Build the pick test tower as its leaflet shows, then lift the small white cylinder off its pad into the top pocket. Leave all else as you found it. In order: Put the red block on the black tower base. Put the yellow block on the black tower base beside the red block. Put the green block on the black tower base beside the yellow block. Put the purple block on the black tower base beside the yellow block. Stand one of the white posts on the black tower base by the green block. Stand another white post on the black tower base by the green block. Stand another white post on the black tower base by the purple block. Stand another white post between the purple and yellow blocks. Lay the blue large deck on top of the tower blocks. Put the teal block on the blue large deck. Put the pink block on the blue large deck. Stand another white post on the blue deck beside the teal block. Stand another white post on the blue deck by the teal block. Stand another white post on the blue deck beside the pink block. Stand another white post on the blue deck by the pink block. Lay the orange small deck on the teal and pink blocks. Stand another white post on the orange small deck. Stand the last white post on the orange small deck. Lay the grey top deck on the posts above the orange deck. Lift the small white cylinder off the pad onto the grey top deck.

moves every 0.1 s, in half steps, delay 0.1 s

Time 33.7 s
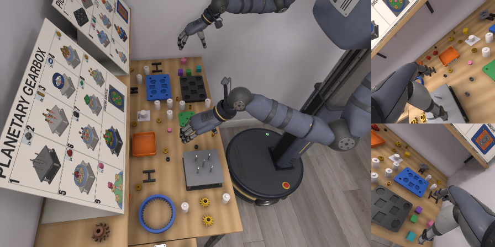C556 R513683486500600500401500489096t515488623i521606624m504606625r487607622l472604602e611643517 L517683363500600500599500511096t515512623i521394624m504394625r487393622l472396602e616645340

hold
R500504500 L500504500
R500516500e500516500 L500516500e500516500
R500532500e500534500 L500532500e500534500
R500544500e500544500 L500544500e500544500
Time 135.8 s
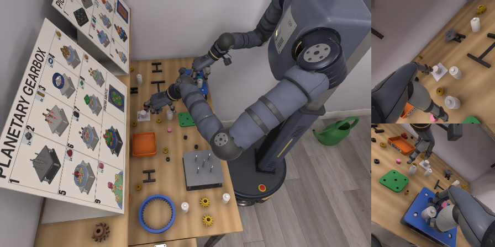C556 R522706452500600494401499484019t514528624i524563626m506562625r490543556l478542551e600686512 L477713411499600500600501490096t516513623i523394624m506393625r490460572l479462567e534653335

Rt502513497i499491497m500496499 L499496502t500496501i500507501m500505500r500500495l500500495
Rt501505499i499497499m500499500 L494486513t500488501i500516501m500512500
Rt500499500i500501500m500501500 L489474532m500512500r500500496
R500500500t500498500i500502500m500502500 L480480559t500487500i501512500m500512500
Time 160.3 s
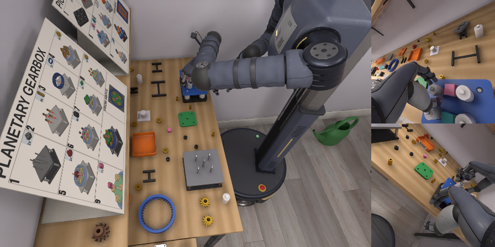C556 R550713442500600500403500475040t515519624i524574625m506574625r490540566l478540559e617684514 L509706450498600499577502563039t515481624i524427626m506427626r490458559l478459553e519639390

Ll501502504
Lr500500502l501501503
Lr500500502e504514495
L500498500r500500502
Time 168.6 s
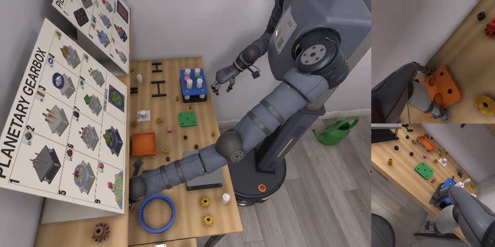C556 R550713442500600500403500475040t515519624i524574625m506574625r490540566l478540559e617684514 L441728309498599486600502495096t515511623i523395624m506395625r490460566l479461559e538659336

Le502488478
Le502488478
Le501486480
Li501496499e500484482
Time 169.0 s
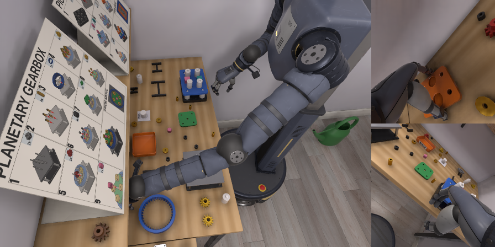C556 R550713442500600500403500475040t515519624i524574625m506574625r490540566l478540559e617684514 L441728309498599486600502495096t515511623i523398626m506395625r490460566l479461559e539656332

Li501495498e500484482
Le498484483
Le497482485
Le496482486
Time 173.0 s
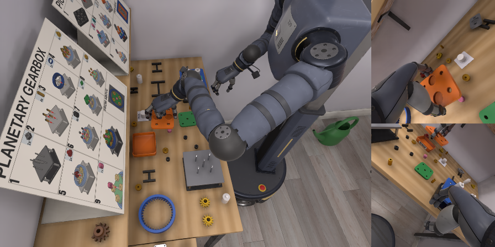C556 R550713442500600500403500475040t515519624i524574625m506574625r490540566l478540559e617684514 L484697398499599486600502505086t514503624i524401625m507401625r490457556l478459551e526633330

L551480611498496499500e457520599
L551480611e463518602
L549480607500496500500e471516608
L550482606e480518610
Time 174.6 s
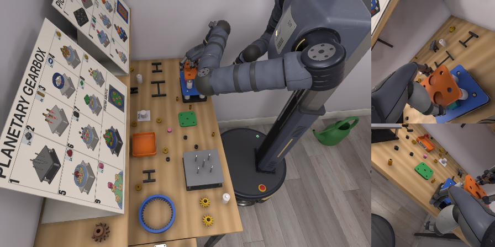C556 R550713442500600500403500475040t515519624i524574625m506574625r490540566l478540559e617684514 L514695460501599486599501512086t514503624i524401625m507401625r490457556l478459551e522646391

L505524497
L503518497497498500500
L501508498
L500508500500500500500
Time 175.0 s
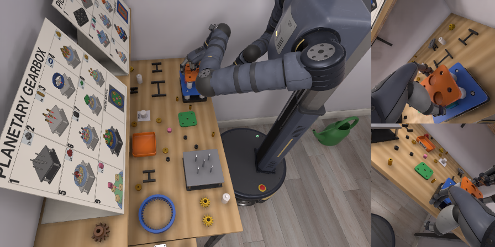C556 R550713442500600500403500475040t515519624i524574625m506574625r490540566l478540559e617684514 L515698460500599485599502513086t514503624i524401625m507401625r490457556l478459551e523647392

L498512499
L500514497
L501516498
hold
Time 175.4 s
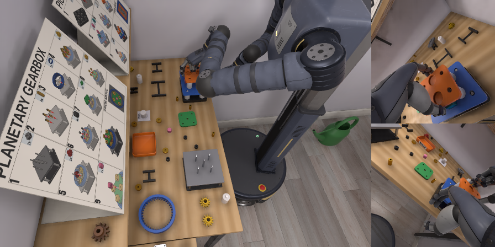C556 R550713442500600500403500475040t515519624i524574625m506574625r490540566l478540559e617684514 L515701459500599485599502513086t514503624i524401625m507401625r490457556l478459551e524649391

L500502500
hold
Lt502475501m499513500l500499500
Lt501481501i500511501m499510500
Lt500494501i500504501m500503500l501500500
Lt500501500i500499500m500499500l500501500
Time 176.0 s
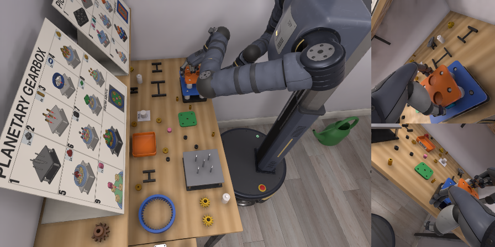C556 R550713442500600500403500475040t515519624i524574625m506574625r490540566l478540559e617684514 L515702459500599485599502513087t514504624i524402625m506401625r490457556l478458551e524649391

Lt500502500i500497500m500498500
Lt500502500i500497500m500497500
Lt500503500i500497500m500496500
Lt501506499i500497499m500495500r500502504l501501504
L502500501m500497500r500501503l501501503
Lr500502507l501501506
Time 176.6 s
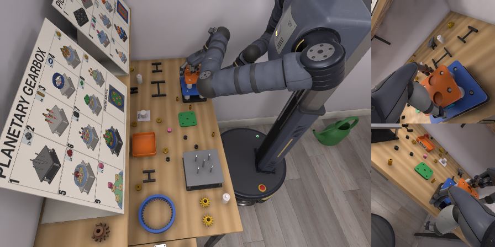C556 R550713442500600500403500475040t515519624i524574625m506574625r490540566l478540559e617684514 L515702459500599485599502513096t514509624i524397625m506396625r490457557l478459552e524649391

L500500500t500501500i500499500r500501504
Lr500500504l500500503
Lr500500502l500500502
Lr500500502
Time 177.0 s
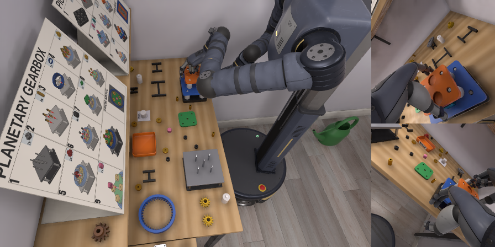C556 R550713442500600500403500475040t515519624i524574625m506574625r490540566l478540559e617684514 L515702460500599485599502513096t515512623i524395624m506395625r490459563l478460558e524649391

hold
Lr500500502l501500501
Lr500501501
Lr500501501
hold
L500498500
hold
L502494501
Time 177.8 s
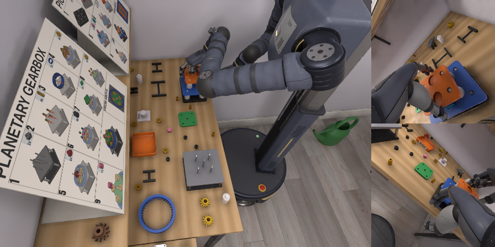C556 R550713442500600500403500475040t515519624i524574625m506574625r490540566l478540559e617684514 L515702460500599485599502513096t515512623i524395624m506395625r490460566l479460559e524649391

L500476497
L497458487500498500500
L492456450498492499500e478474461
L491466410498486496500e462448430
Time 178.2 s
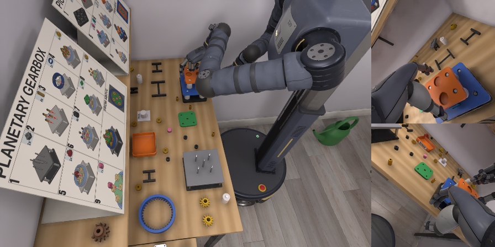C556 R550713442500600499403500475040t515519624i524574625m506574625r490540566l478540559e617684514 L514695455501599485599502515096t515512623i524395624m506395625r490460566l479460559e521646388

L490478383499482494500e455426409
L492488374499480494500e462416404
L497496371499478494500e472410402
L501498369499478494500e482402402
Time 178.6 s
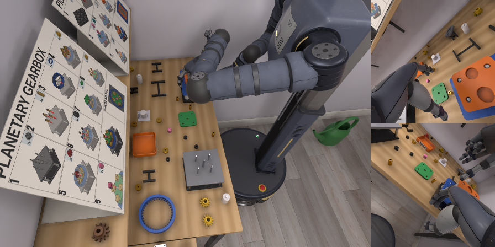C556 R550713442500600500403500475040t515519624i524574625m506574625r490540566l478540559e617684514 L513692433505599485596499527096t515512623i524395624m506395625r490460566l479460559e515634373

L505494367498478493500e494400407
L507490366499478492500e511424398
L511490367501478493500e528454381
L517492366501478493500e544474373
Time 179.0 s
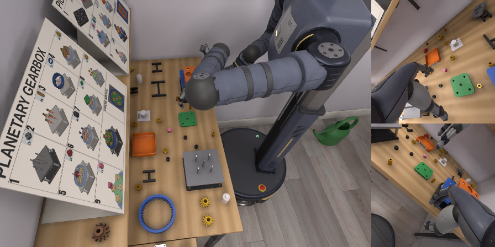C556 R550713442500600500403500475040t515519624i524574625m506574625r490540566l478540559e617684514 L514690405512598487591495542096t515512623i524395624m506395625r490460566l479460559e513615351

L520490369499478494500
L523490371499478494500
L527490372499480494500
L530492372499480494500
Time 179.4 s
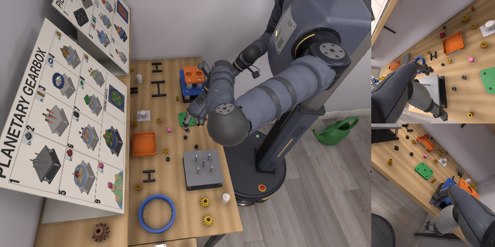C556 R550713442500600500403500475040t515519624i524574625m506574625r490540566l478540559e617684514 L519688373518598491581490557096t515512623i524395624m506395625r490460566l479460559e531610317

L535492376501478496500
L540496378501478496500
L548508382501480496500
L551524387501482496500
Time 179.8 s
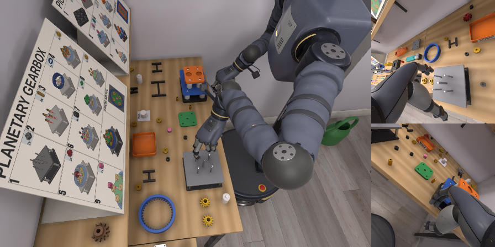C556 R550713442500600500403500475040t515519624i524574625m506574625r490540566l478540559e617684514 L526687350522597495572487568096t515512623i524395624m506395625r490460566l479460559e553609299

L548548394501482496500
L541570402501482496500
L540580414501484496500
L539580424501486498500
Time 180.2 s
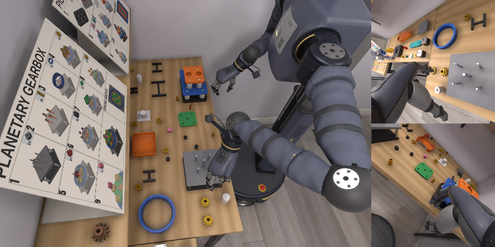C556 R550713442500600500403500475040t515519624i524574625m506574625r490540566l478540559e617684514 L538701326527596500561483577096t515512623i524395624m506395625r490460566l479460559e584612289

L530564444500490500500
L519544467500494500500
L509522486
hold
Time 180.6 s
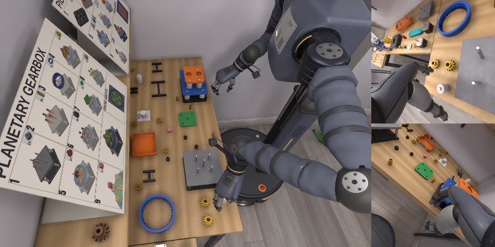C556 R550713442500600500403500475040t515519624i524574625m506574625r490540566l478540559e617684514 L542712317527596502557482580096t515512623i524395624m506395625r490460566l479460559e587612289

hold
hold
L501500498t500492501i500512501m500509500
L504504498t500489501i500515501m500513500
L504504498t500488501i500513500m500512500
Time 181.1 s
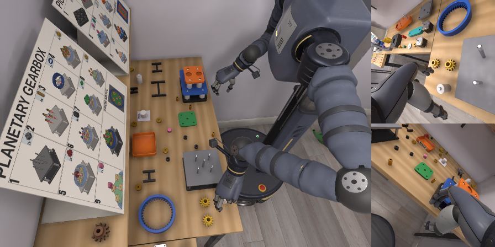C556 R550713442500600500403500475040t515519624i524574625m506574625r490540566l478540559e617684514 L543712317527596502557483580086t515505624i524406626m506402625r490460566l479460559e588612289

L501506498t500488500i500511500m500512500
L500522497t500488500i500512500m500512500
L501538498t500488500i500513500m500512500
L503538500t500488500i500505500m500512500
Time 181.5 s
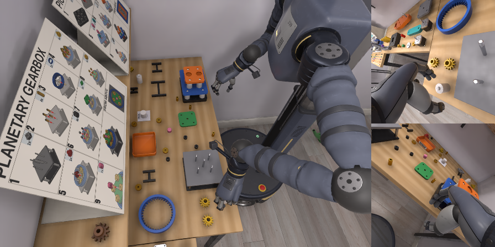C556 R550713442500600500403500475040t515519624i524574625m506574625r490540566l478540559e617684514 L543715317527596502557483580060t515492624i524419625m506416625r490460566l479460559e586612289

L503530500t500490500i500505500m500505500
L502516501t500497500m500505500
L502506501t500497500m500502500
Lt501497500i500502500m500504500
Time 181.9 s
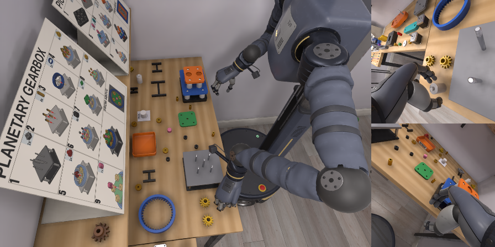C556 R550713442500600500403500475040t515519624i524574625m506574625r490540566l478540559e617684514 L543721317527596502557483580043t515482625i524425625m506425625r490460566l479460559e580613290

Lt500498500i500501500m500501500
Lt500497500i500504500m500504500
Lt500495500i500505500m500505500
L500500497i500505500
Lt500495500i500505500m500505500
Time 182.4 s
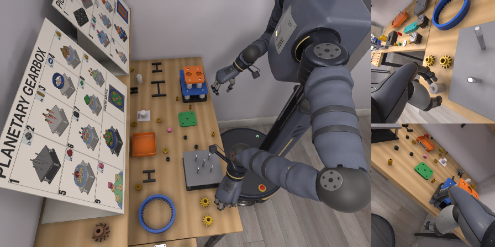C556 R550713442500600500403500475040t515519624i524574625m506574625r490540566l478540559e617684514 L543721317527596502557483580032t515477625i524430625m506430625r490460566l479460559e580614290

Lt500495500i500505500m500505500
Lt500495500i500505500m500505500
Lt500495500i500505500m500505500
Lt500500499i500500499m500505500
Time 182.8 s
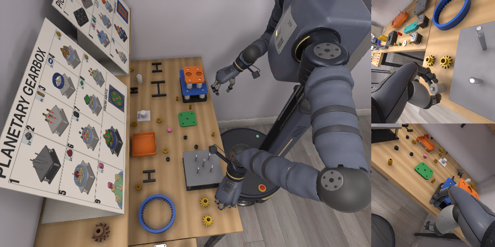C556 R550713442500600500403500475040t515519624i524574625m506574625r490540566l478540559e617684514 L543721316527596502557483580024t515473625i524434626m506435625r490460566l479460559e580614290

Lt500495498i499503499m500501499
Lt501487497i499505499m500503498r500500498l500500498
Lt501485497i499506499m500504498r500500497
Li499507498m500505498r500500497l500500497
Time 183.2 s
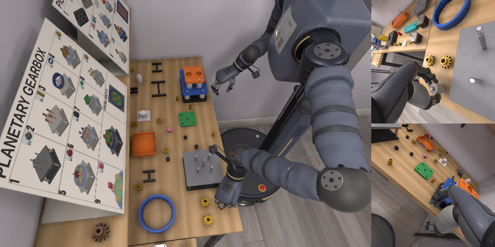C556 R550713442500600500403500475040t515519624i524574625m506574625r490540566l478540559e617684514 L543721316527596502557483580022t515473624i524435625m506437625r490460566l479460559e580614290

Lr500500497
Lr500500497l501499498
Lr500500497l501499498
hold
L502496501t502488497r500500497l500500498
